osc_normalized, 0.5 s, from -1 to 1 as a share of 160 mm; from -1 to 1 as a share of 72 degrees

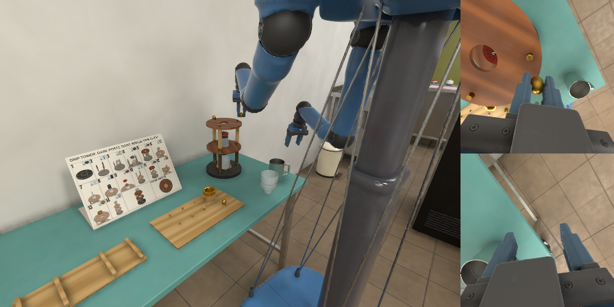R 447 -386 166, 25 -8 -97, -30 -95 0, 65. L 610 -131 342, 11 -8 -99, -59 -80 0, 20. Base. Camera -312 683 662, 71 -57 -41, -62 -78 1

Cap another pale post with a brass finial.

[0.000, 0.000, 0.000, 0.000, 0.000, 0.000, -0.38, 0.183, -0.024, -0.087, 0.003, 0.005, 0.023, 1.00, 0.000, 0.000, 0.000]
